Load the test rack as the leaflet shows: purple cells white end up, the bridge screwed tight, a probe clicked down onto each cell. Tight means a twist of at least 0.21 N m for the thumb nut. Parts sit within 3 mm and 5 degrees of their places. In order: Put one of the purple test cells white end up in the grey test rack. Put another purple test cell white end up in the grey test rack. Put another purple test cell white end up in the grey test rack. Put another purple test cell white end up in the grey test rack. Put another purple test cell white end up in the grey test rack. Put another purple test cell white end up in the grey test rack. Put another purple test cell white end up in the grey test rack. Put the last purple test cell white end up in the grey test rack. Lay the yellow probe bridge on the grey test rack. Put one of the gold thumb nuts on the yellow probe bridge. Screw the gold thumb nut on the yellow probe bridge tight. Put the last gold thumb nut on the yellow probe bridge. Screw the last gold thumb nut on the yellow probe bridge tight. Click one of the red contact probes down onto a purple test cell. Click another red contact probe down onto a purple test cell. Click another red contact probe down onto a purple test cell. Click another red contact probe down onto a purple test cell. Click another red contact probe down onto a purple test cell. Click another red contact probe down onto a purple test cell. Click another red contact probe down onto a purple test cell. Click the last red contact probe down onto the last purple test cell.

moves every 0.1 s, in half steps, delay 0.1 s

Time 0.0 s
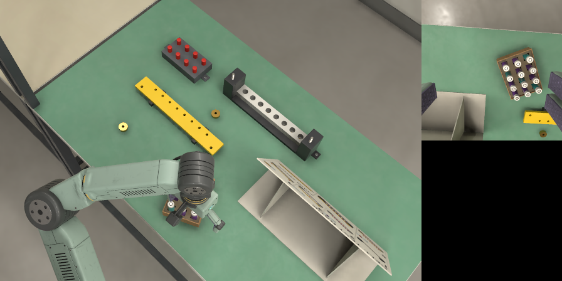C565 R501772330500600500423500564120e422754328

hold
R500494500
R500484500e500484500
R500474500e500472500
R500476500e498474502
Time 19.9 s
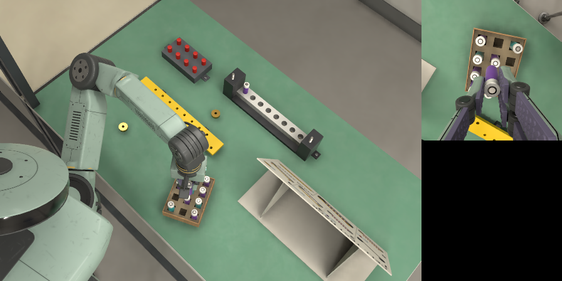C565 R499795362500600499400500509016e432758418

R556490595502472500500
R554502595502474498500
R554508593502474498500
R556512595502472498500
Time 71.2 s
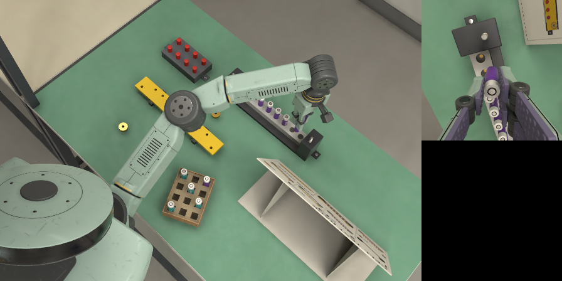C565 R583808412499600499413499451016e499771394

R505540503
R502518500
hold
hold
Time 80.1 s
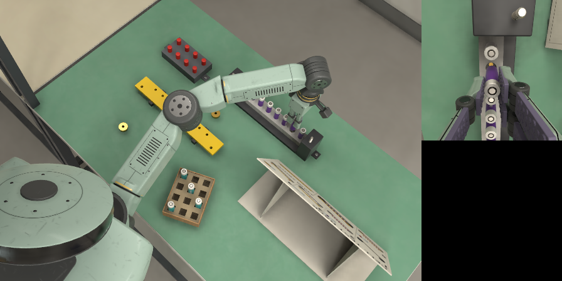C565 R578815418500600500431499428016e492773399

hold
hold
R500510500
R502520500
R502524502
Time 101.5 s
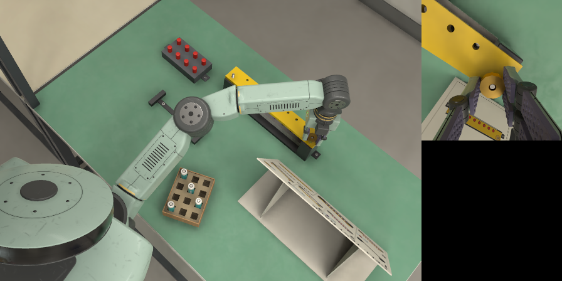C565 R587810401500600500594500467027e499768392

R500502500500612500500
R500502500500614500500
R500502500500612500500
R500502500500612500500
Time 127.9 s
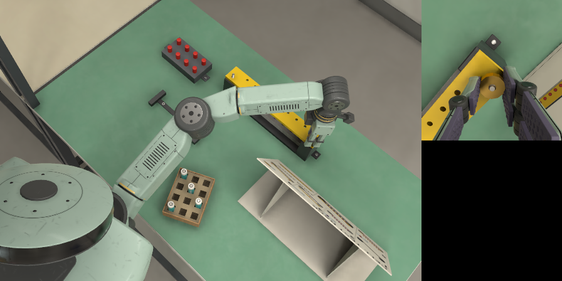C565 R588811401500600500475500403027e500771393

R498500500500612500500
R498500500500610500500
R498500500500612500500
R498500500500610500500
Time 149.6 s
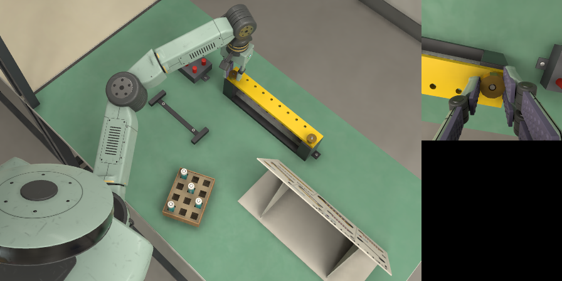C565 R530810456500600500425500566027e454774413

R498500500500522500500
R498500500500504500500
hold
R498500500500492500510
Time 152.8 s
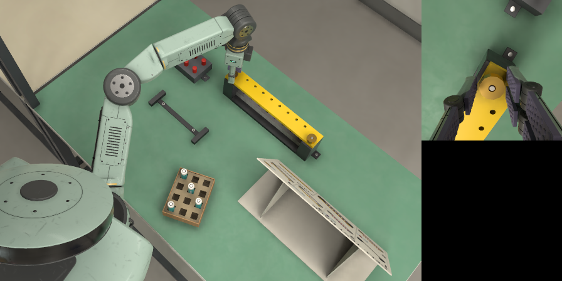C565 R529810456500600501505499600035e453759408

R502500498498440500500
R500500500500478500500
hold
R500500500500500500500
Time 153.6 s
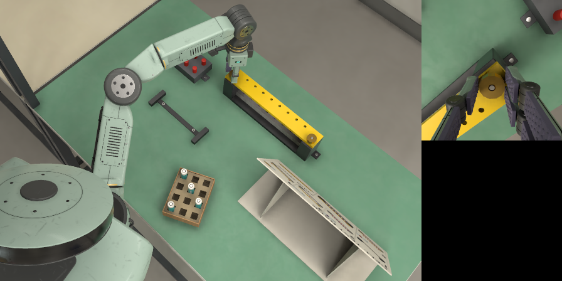C565 R529810456500600500508500600028e453759408

R498500500500612500500
R498500500500612500500
R498500502500610500500
R500500502500612500500
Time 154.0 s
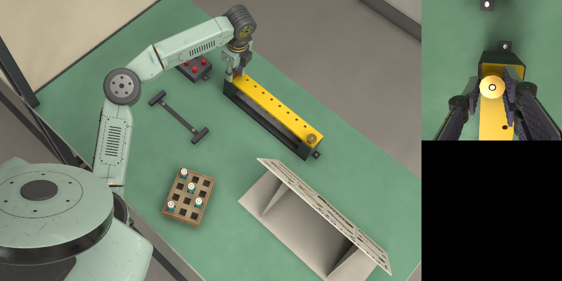C565 R529811456500600500579500561027e453763410

R500500502500612500500
R500500502500610500500
R500500500500610500500
R500500500500612500500
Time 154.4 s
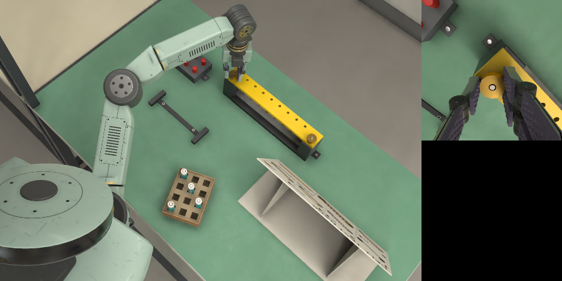C565 R529811456500600500599500484027e453766411

R500498500500614500500
R500498500500610500500
R500498500500612500500
R500498500500612500500
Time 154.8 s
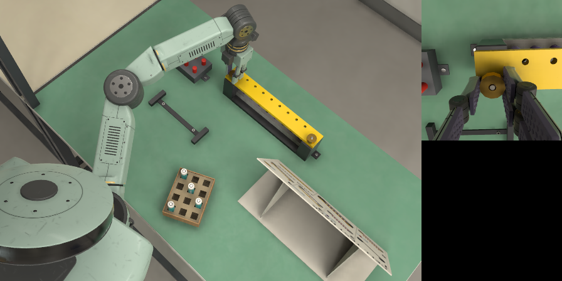C565 R529811456500600500554500416027e453768412

R500498500500614500500
R500498500500610500500
R500498500500612500500
R500498498500612500500
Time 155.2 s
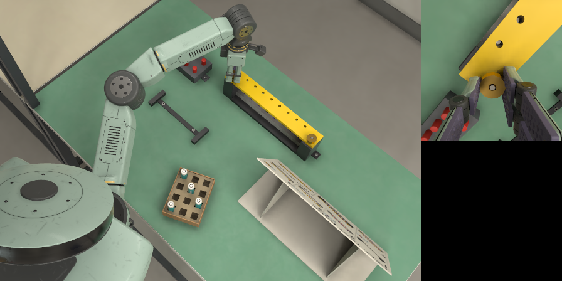C565 R529811456500600500474500403027e453770412

R500498498500614500500
R500498498500614500500
R500498498500614500500
R498498498500614500500
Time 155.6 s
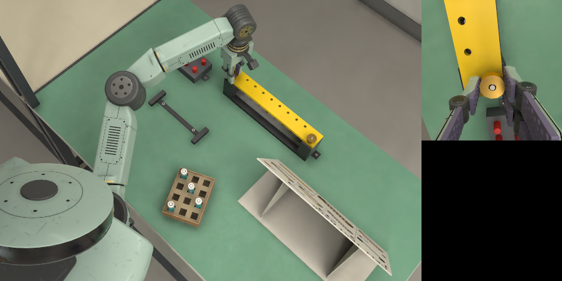C565 R530811456500600500411500454027e453772413

R498498498500614500500
R498498498500614500500
R498498498500610500500
R498498500500610500500
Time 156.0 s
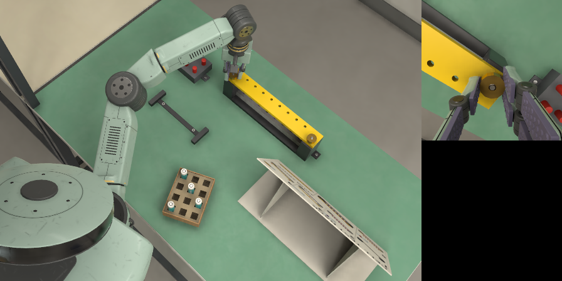C565 R530811456500600500406500535027e453774413

R498498500500598500500
R498498500500560500500
R498498500500522500500
hold
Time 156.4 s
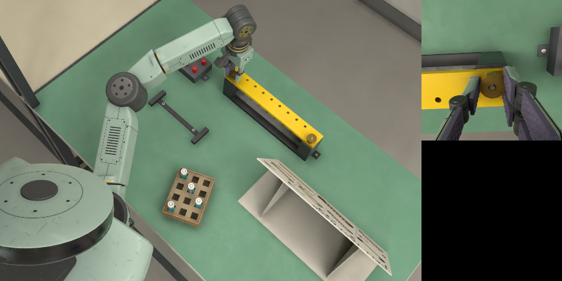C565 R530811456500600500433500574027e454774413

hold
R498498500500458500510
R498498500500414500508
R498498500500394500500
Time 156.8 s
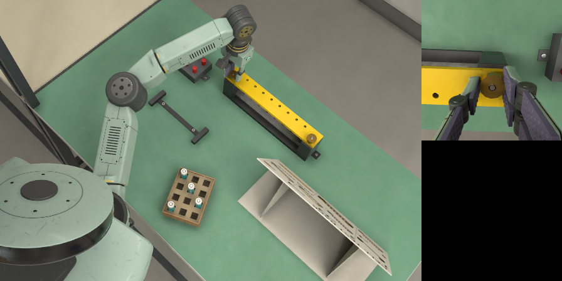C565 R529811456500600500414500551032e453774413

R500498500500388500500
R500500500500386500500
R500500500500390500500
R500500500500390500500
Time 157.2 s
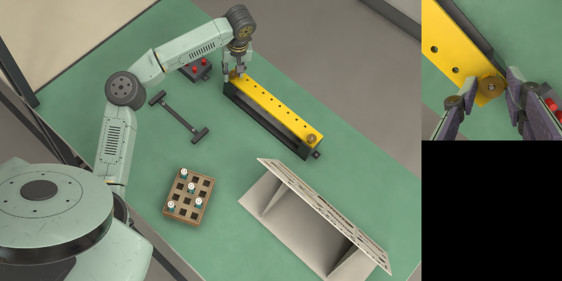C565 R529810456500600500404500472035e453772413

R500500502500386500500
R500500502500386500500
R500500500500386500500
R500500498500388500500
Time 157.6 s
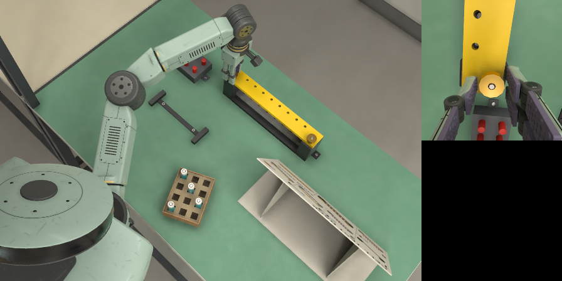C565 R529810456500600500457500410035e453770412

R500500500500388500500
R500500500500390500500
R500500500500388500500
R500500500500388500500
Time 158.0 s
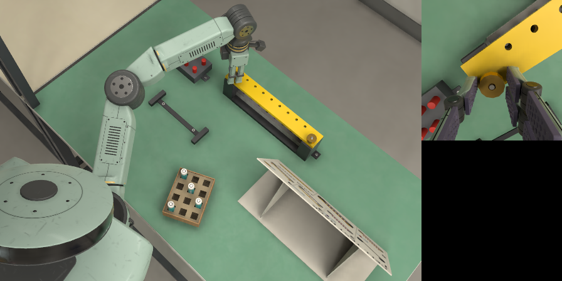C565 R529810456500600500538500407035e453768411

R498500500500388500500
R498498500500388500500
R500500500500390500500
R500500500500388500500
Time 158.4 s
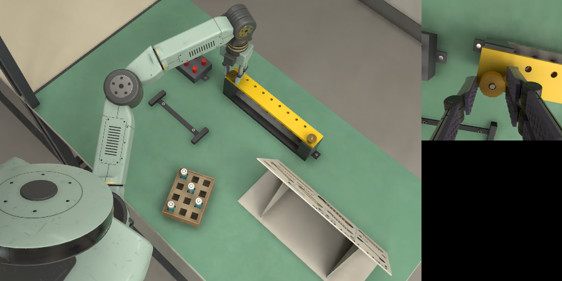C565 R529810456500600500594500466035e453766411

R500500500500388500500e498494498
R500500500500388500500
R500500500500386500500
R500500500500390500500
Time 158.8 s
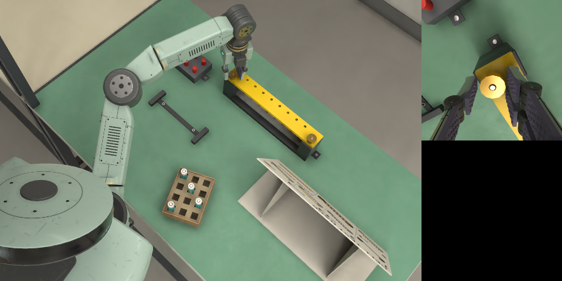C565 R529810456500600500589500546035e453764410

R500500500500386500500
R500498500500390500500
R500500500500390500500
R500500498500390500500
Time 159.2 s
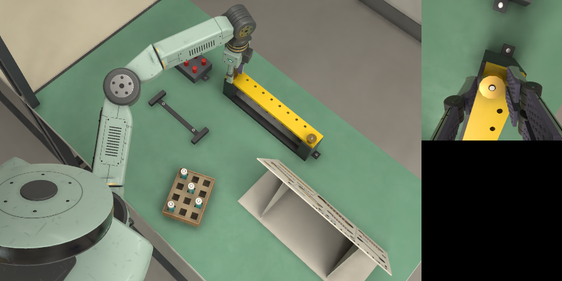C565 R529811456500600500524500597035e453760408

R502500500500404500500
R500500500500442500500
R500500500500478500500
hold
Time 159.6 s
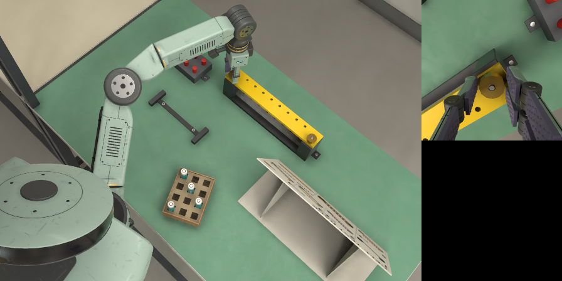C565 R529811456500600500478500598035e453758407

hold
R500500500500528500465
R500500500500560500500
R500500500500586500500
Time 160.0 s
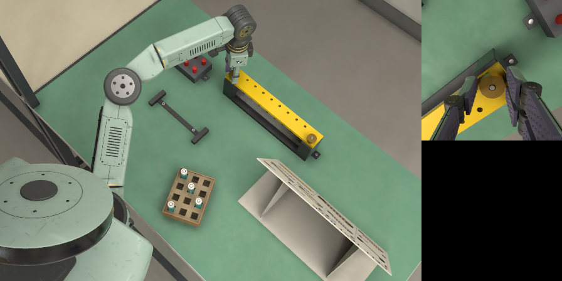C565 R529811456500600500499500600030e453759408

R500500500500602500500
R500500500500610500500
R500500500500612500500
R500500500500614500500
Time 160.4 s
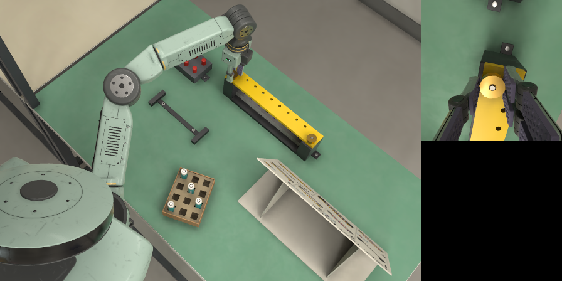C565 R529811456500600500571500570028e453762409

R500500500500610500500
R500500500500610500500
R500500500500612500500
R500500500500614500500
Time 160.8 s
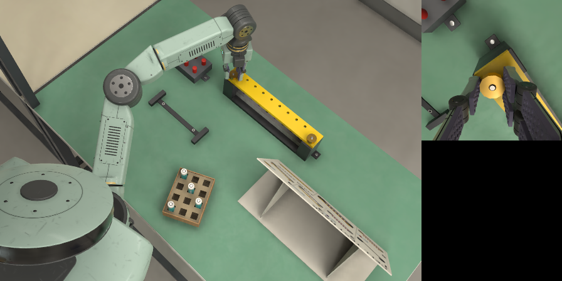C565 R529811456500600500600500495027e453765411

R500500500500612500500
R500500500500614500500
R500500500500612500500
R500500498500610500500
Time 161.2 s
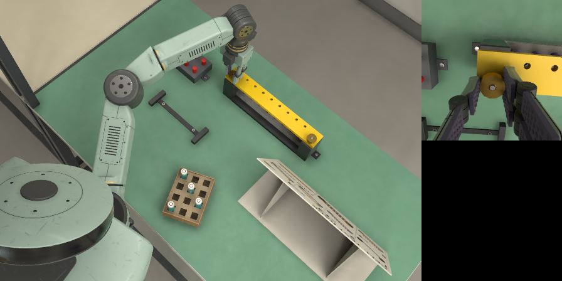C565 R529811456500600500563500422027e453768412

R500500498500610500500
R500500498500612500500
R500500498500610500500
R500500498500610500500
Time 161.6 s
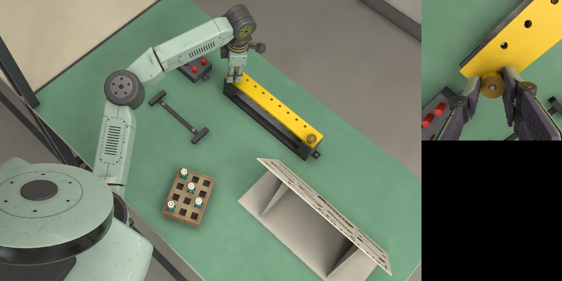C565 R529811456500600500486500401027e453770412

R500500498500612500500
R500500498500614500500
R498500498500616500500
R498500498500610500500
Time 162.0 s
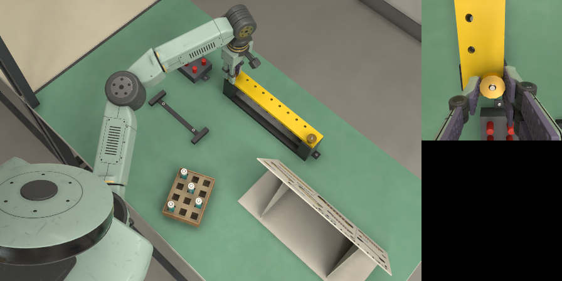C565 R530811456500600500417500444027e453772413

R498500500500612500500
R498500500500614500500
R498500500500610500500
R498500500500594500500
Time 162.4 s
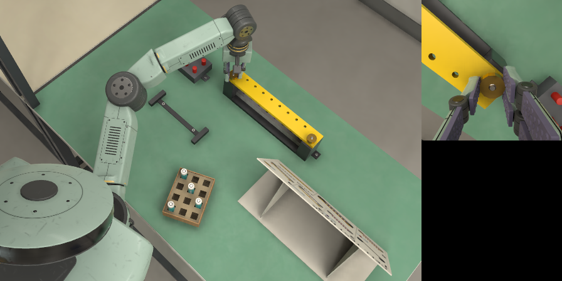C565 R530811456500600500403500524027e453773413

R498500500500570500500
R498500500500540500500
hold
hold
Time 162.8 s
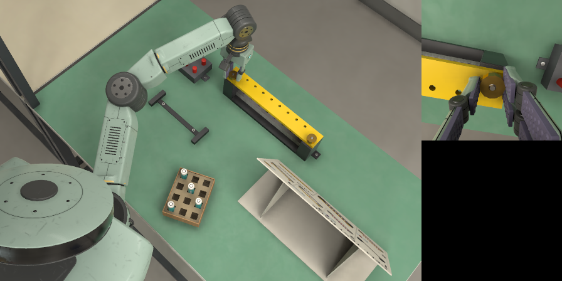C565 R530811456500600500416500555027e454774413

hold
R500500500500464500510
R500500500500426500508
R498500500500404500500
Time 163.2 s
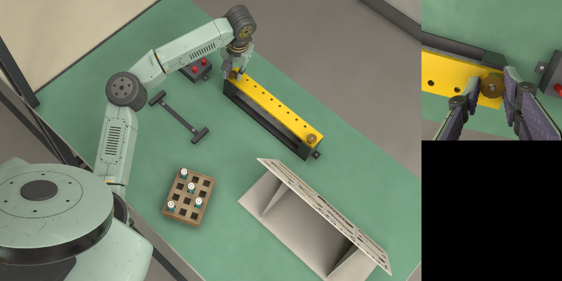C565 R530811456500600500405500531032e453774413

R500500502500392500500
R500500502500386500500
R500500500500388500500
R500500500500388500500
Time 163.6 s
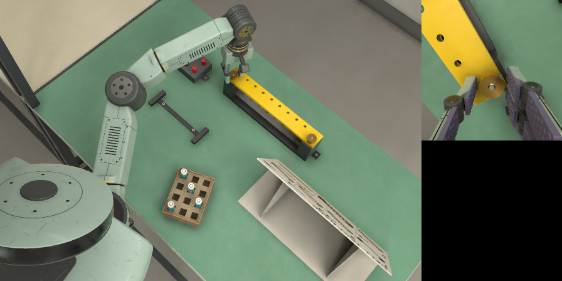C565 R529811456500600500412500452035e453772413

R500498500500388500500
R500500500500386500500
R500500500500386500500
R500500500500388500500
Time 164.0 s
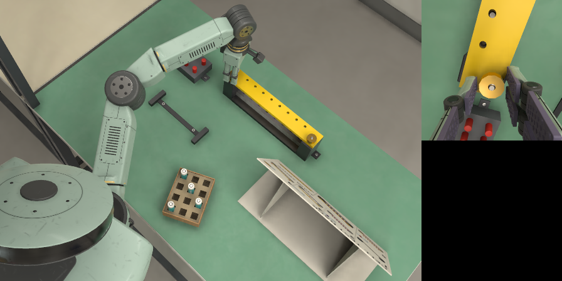C565 R529811456500600500477500403035e453770412

R500500500500390500500
R498500500500390500500
R498500500500390500500
R500500500500388500500
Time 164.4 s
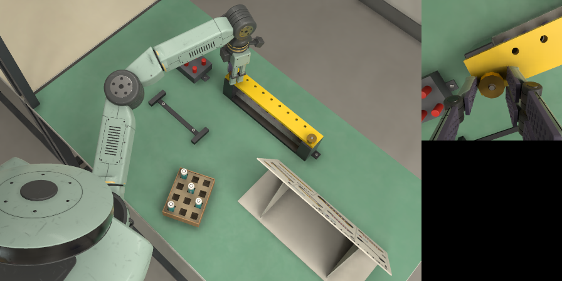C565 R529811456500600500556500417035e453768411

R500500500500390500500
R500498500500390500500e498496498
R500500500500390500500
R500500500500386500500
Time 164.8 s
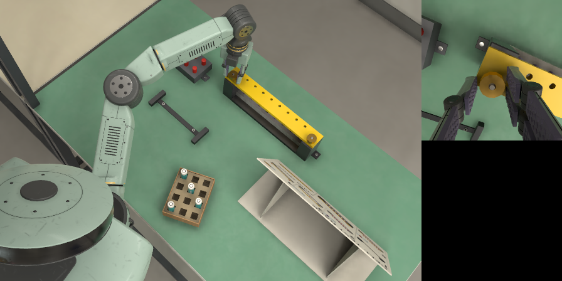C565 R529811456500600500599500486035e453766411

R500500500500388500500
R500500500500386500500
R500500500500388500500
R500500498500390500500
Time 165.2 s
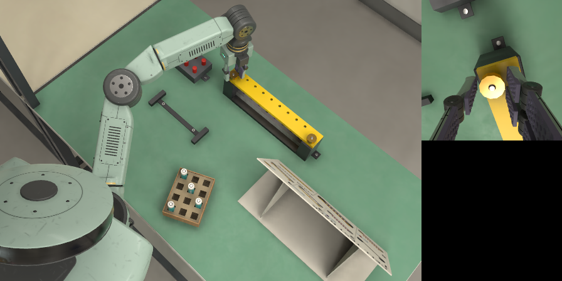C565 R529811456500600500576500565035e453763410

R500498500500392500500
R500500500500398500500
R500500500500414500500
R500500500500450500500
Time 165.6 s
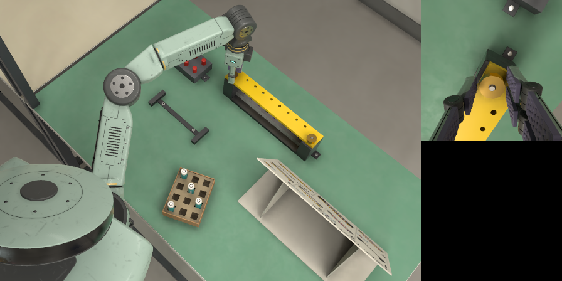C565 R529811456500600500513500599035e453760408

R500500500500482500500
hold
hold
R500500500500532500465
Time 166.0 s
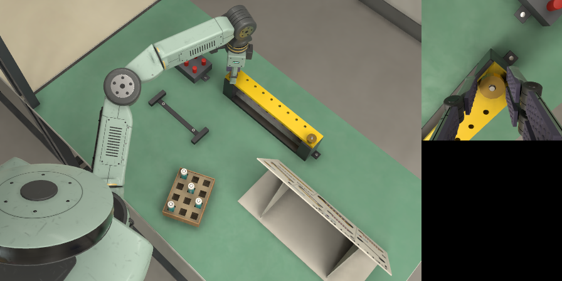C565 R529811456500600500505500600035e453760408

R500500500500566500500
R500500500500590500500
R500500500500606500500
R500500500500612500500
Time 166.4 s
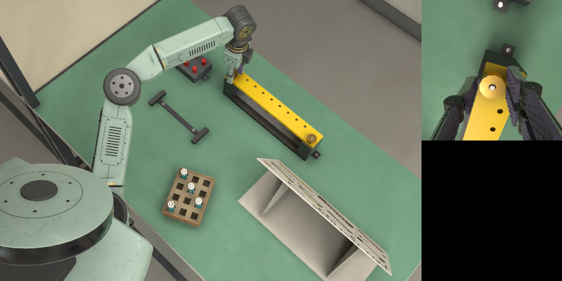C565 R529811456500600500563500578033e453762409

R500500500500610500500
R498500500500612500500
R498500500500612500500
R498500500500612500500
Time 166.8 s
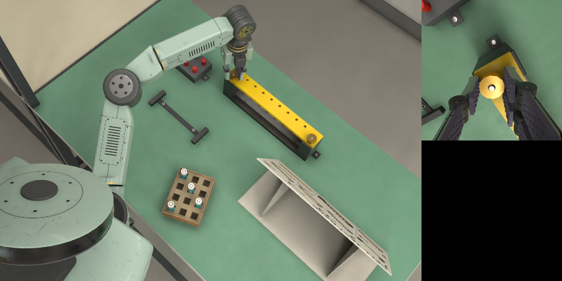C565 R529811456500600500600500506027e452765411

R500500500500612500500
R500500500500612500500
R498500500500610500500
R498500500500610500500
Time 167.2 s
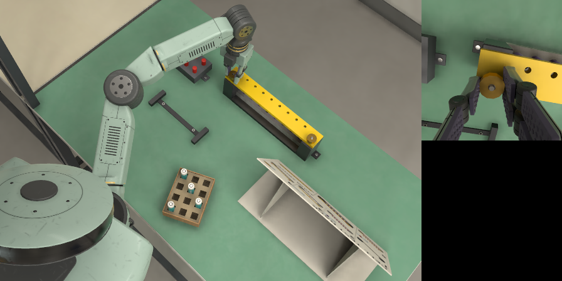C565 R529811456500600500572500431027e453768411

R500500500500612500500
R500500500500612500500
R500500500500612500500
R500500500500614500500
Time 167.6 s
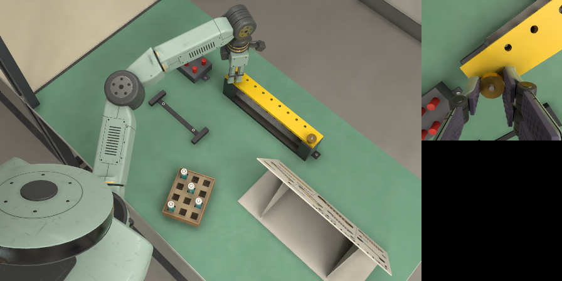C565 R530811456500600500496500400027e453770412

R500500500500612500500
R500500500500612500500
R500500500500610500500
R500500500500600500500
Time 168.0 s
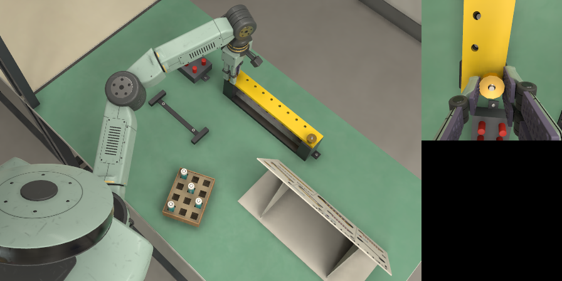C565 R529811456500600500424500435027e453772413

R500500500500580500500
R500500500500544500500
R500500500500516500500
hold
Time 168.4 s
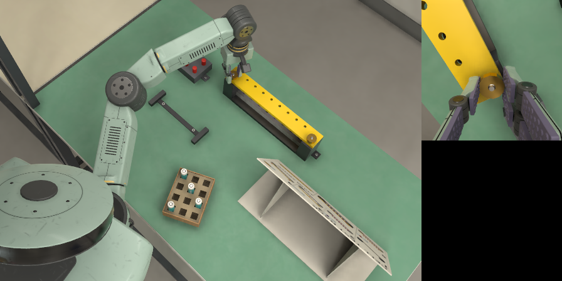C565 R529811456500600500405500468027e453773413

hold
R500500500500540500500
R500500500500574500500
R500500500500556500500
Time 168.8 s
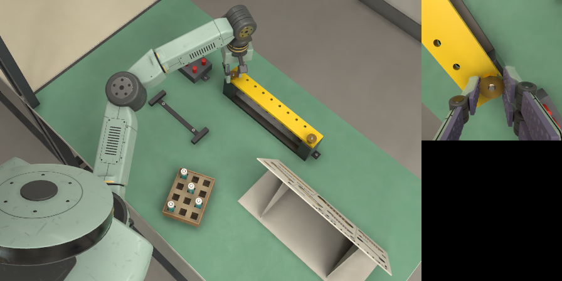C565 R529811456500600500400500494027e453773413

hold
hold
R500500500500502500500
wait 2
R500500500500542500500
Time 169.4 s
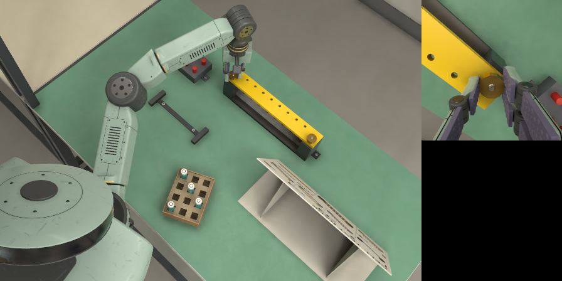C565 R529811456500600500400500503027e454773413

R500500500500576500500
R500500500500556500500
R500500500500524500500
hold
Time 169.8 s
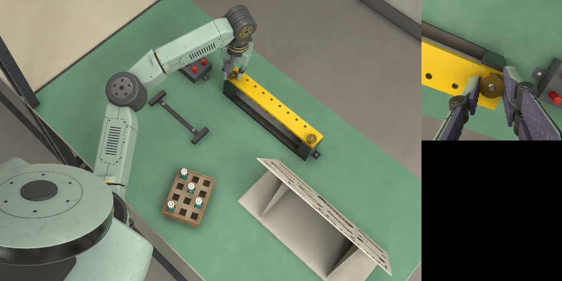C565 R529811456500600500407500537027e454774413

hold
R500500500500504500510
R500500500500504500509
hold
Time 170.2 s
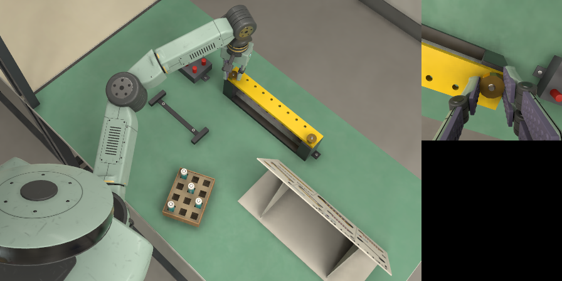C565 R529811456500600500408500538029e454774413

hold
hold
hold
R500470500500494500500
